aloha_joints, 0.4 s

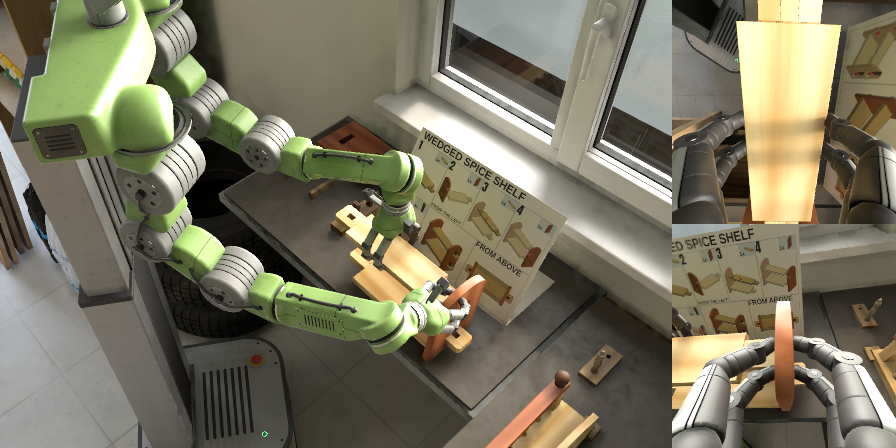R joints 33 -18 64 52 80 -93 54, 588 -295 1017, 67 49 -56, 53 -84 -10, 11, tips 18 -13 145, 18 14 145, -18 14 145, -18 -13 145. L joints -36 22 40 41 50 -136 -61, 505 -101 981, -4 6 -100, 84 54 0, 77, tips 19 47 147, 18 -46 147, -18 -46 146, -18 47 146. Torso joints 811. Base. Camera 245 -1096 2201, 9 67 -74, 98 -17 -3
[-0.625, 0.390, 0.702, 0.712, 0.868, -2.380, -1.060, 0.61, 0.019, 0.047, 0.147, 0.018, -0.046, 0.147, -0.018, -0.046, 0.146, -0.018, 0.047, 0.146, 0.574, -0.307, 1.119, 0.910, 1.397, -1.621, 0.947, 0.09, 0.018, -0.013, 0.145, 0.018, 0.014, 0.145, -0.018, 0.014, 0.145, -0.018, -0.013, 0.145, 0.811, 0.000, 0.000, 0.000]

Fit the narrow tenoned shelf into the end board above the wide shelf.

[-0.625, 0.375, 0.712, 0.720, 0.869, -2.379, -1.059, 0.50, 0.018, 0.021, 0.143, 0.018, -0.004, 0.136, -0.018, -0.004, 0.136, -0.018, 0.003, 0.135, 0.576, -0.313, 1.124, 0.914, 1.399, -1.626, 0.949, 0.00, 0.018, 0.008, 0.134, 0.019, -0.020, 0.125, -0.017, -0.020, 0.126, -0.018, 0.021, 0.124, 0.811, 0.000, 0.000, 0.000]
